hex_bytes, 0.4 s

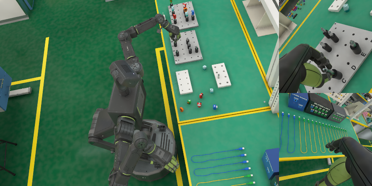R -129 1418 495, 0 100 0, 88 0 -48, 96, tips 15 -12 123, 21 106 124, 4 106 125, -13 107 122, -28 104 102. L -35 1662 1543, 0 100 0, -96 0 30, 4, tips 15 -36 124, 24 -56 125, 6 -56 125, -10 -42 58, -22 -41 52. Camera 1750, -16 83 54, 98 19 0

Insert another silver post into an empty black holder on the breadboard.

8008008008008008000008008008008008008008008008008008008008008008008028128C0800800800FFF800800800800800800800800800800800800800800800
